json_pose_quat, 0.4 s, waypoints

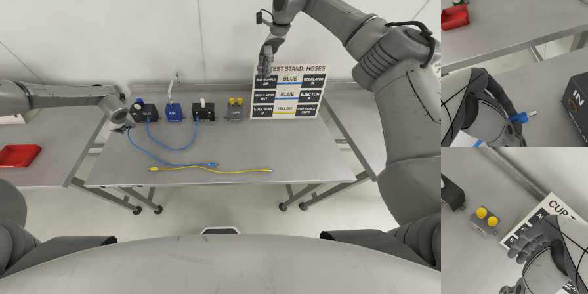R 725 -200 1166, -51 -2 -86, 86 4 -51, 43, tips 14 21 134, 25 80 135, 7 80 135, -11 81 131. L 679 480 903, 37 -20 -91, 6 -97 24, 0, tips 18 -41 121, 19 -63 122, 7 -49 68, -11 -46 60. Base. Camera 128 0 1508, 57 -1 -82, -2 -100 0
{"right": {"position": [0.725, -0.200, 1.166], "rotation": [0.186, -0.666, -0.697, 0.192], "gripper": 0.043, "thumb": [0.014, 0.021, 0.134], "index": [0.025, 0.080, 0.135], "middle": [0.007, 0.080, 0.135], "ring": [-0.011, 0.081, 0.131]}, "left": {"position": [0.679, 0.480, 0.903], "rotation": [0.112, 0.975, 0.050, 0.183], "gripper": 0.000, "thumb": [0.018, -0.041, 0.121], "index": [0.019, -0.063, 0.122], "middle": [0.007, -0.049, 0.068], "ring": [-0.011, -0.046, 0.060]}, "base": [0.000, 0.000, 0.000]}

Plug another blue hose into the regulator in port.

{"right": {"position": [0.726, -0.200, 1.165], "rotation": [0.187, -0.665, -0.697, 0.192], "thumb": [0.013, 0.021, 0.134], "index": [0.025, 0.079, 0.135], "ring": [-0.011, 0.080, 0.131]}, "left": {"position": [0.713, 0.483, 0.881], "rotation": [0.120, 0.975, 0.024, 0.187], "thumb": [0.022, -0.071, 0.104], "index": [0.026, -0.034, 0.101], "middle": [0.007, -0.048, 0.068]}}
